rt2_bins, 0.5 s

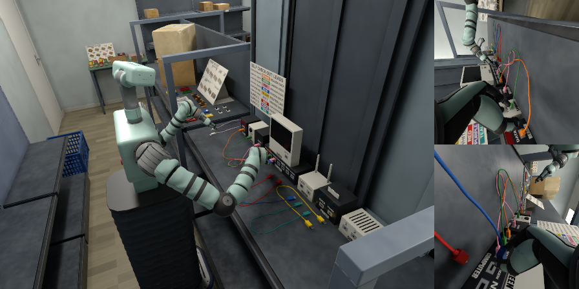R 574 -147 76, 71 0 -71, 1 100 0, 7, tips 13 26 104, 13 53 105, 6 38 52. L 436 258 116, 67 17 -72, -25 97 0, 14, tips 13 -21 104, 13 -58 105, 5 -37 62. Base. Camera -10 -1087 882, 27 80 -53, 93 -36 -7

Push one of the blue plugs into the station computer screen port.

0 132 134 127 128 128 130 255 128 128 128 128 128 128 128 128 128 128 128 128 128 128 128 209 128 128 128 128 128 128 128 128 128 128 128 128
